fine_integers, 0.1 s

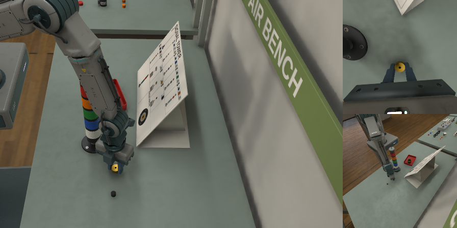R 483 -215 22, 0 0 -100, 87 -50 0, 27. Base. Camera 498 -909 1000, 15 68 -72, 99 -12 9
48348,-21470,2186,27153,15766,46,2653,0,0,0

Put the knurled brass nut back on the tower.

48162,-21175,5655,26949,16122,40,0,1,-3,-3
